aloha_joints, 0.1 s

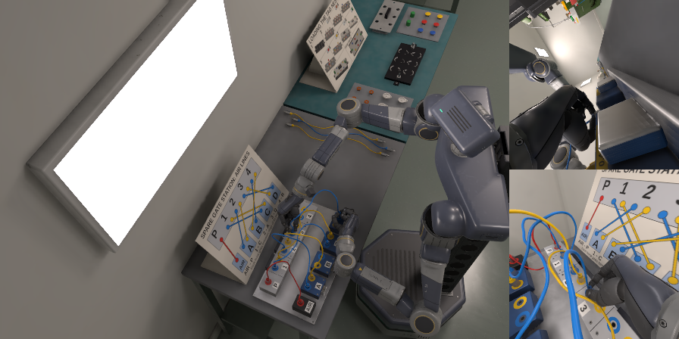R joints 13 78 -88 76 69 -42 63, 551 135 76, -18 55 -82, 96 28 -3, 0, tips 16 35 125, 17 55 126, 7 45 63, -10 43 56, -22 42 51. L joints 82 43 -101 104 -56 65 17, 383 46 76, 59 -79 -19, 79 61 -8, 0, tips 15 -37 106, 19 -56 108, 6 -45 63, -10 -43 56, -22 -42 50. Torso joints 545. Base. Camera 416 885 1633, 16 -53 -83, -98 -14 -11
[1.428, 0.751, -1.757, 1.822, -0.975, 1.136, 0.290, 0.00, 0.015, -0.037, 0.106, 0.019, -0.056, 0.108, 0.006, -0.045, 0.063, -0.010, -0.043, 0.056, -0.022, -0.042, 0.050, 0.229, 1.353, -1.528, 1.318, 1.199, -0.733, 1.097, 0.00, 0.016, 0.035, 0.125, 0.017, 0.055, 0.126, 0.007, 0.045, 0.063, -0.010, 0.043, 0.056, -0.022, 0.042, 0.051, 0.545, 0.000, 0.000, 0.000]

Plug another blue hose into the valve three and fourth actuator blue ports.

[1.422, 0.745, -1.760, 1.796, -0.987, 1.143, 0.275, 0.00, 0.019, -0.049, 0.099, 0.021, -0.042, 0.100, 0.006, -0.045, 0.063, -0.011, -0.042, 0.056, -0.022, -0.042, 0.050, 0.220, 1.358, -1.523, 1.309, 1.207, -0.739, 1.092, 0.00, 0.016, 0.052, 0.120, 0.019, 0.040, 0.120, 0.007, 0.045, 0.063, -0.010, 0.044, 0.056, -0.021, 0.042, 0.051, 0.544, 0.000, 0.000, 0.000]
